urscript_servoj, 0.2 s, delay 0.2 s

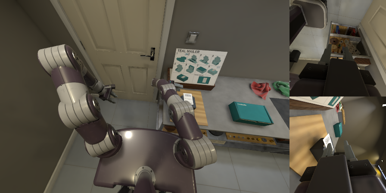R joints -18 87 10 38 111 -95 -132, 560 -241 160, -2 -98 -19, 0 -19 98, 39. L joints 30 26 20 112 39 35 25, 372 276 197, 7 -38 -92, 100 0 8, 40. Torso joints 783. Base. Head 6 58. Camera 12 9 855, 53 5 -85, 10 -99 0
servoj([-0.3187, 1.5213, 0.1749, 0.6566, 1.9452, -1.6646, -2.3101]) # right
rq_move(149) # right
servoj([0.5249, 0.4565, 0.3494, 1.9613, 0.6733, 0.6196, 0.4317]) # left
rq_move(147) # left
set_torso([0.783])
set_base([0.000, 0.000, 0.0000])
set_head([0.1038, 1.0110])

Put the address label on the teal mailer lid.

servoj([-0.3194, 1.6350, 0.1266, 0.5746, 1.9424, -1.6726, -2.3264]) # right
rq_move(141) # right
servoj([0.5245, 0.4570, 0.3492, 1.9608, 0.6729, 0.6198, 0.4326]) # left
set_base([0.000, 0.000, 0.0001])
